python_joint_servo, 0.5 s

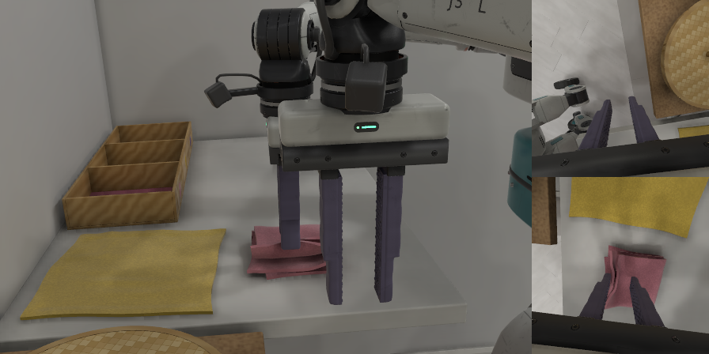R joints 94 16 -90 87 -86 91 74, 467 -28 50, 0 0 -100, -5 -100 0, 36. L joints 102 50 -89 108 101 -98 -34, 431 221 112, 0 0 -100, 100 -5 0, 32. Torso joints 254. Base. Camera 532 649 373, -5 -94 -34, -100 7 -5
right.servo_j([1.649, 0.276, -1.578, 1.525, -1.500, 1.588, 1.299])
right.gripper.move(0.036)
left.servo_j([1.788, 0.868, -1.545, 1.878, 1.765, -1.710, -0.591])
left.gripper.move(0.032)
torso.move(0.254)
base.move(0.000, 0.000, 0.000)

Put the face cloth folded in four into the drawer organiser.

right.servo_j([1.635, 0.590, -1.497, 1.741, -1.451, 1.541, 1.209])
right.gripper.move(0.046)
